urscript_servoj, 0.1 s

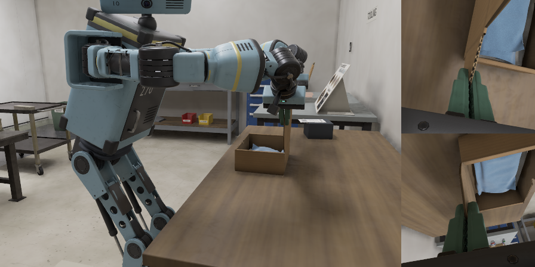R joints 110 36 -87 68 121 -70 -64, 619 -157 189, 0 62 -79, -100 1 0, 2. L joints 115 32 -93 67 -67 75 -58, 621 160 190, 0 -42 -91, -100 1 0, 2. Torso joints 436. Base. Camera 686 -1149 378, -31 92 -23, 95 32 -1
servoj([1.9223, 0.6258, -1.5248, 1.1861, 2.1075, -1.2303, -1.1112]) # right
rq_move(250) # right
servoj([2.0156, 0.5520, -1.6152, 1.1676, -1.1631, 1.3174, -1.0150]) # left
rq_move(249) # left
set_torso([0.436])
set_base([0.000, 0.000, 0.0000])

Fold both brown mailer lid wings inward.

servoj([1.9222, 0.6283, -1.5249, 1.1913, 2.1071, -1.2295, -1.1087]) # right
rq_move(248) # right
rq_move(248) # left
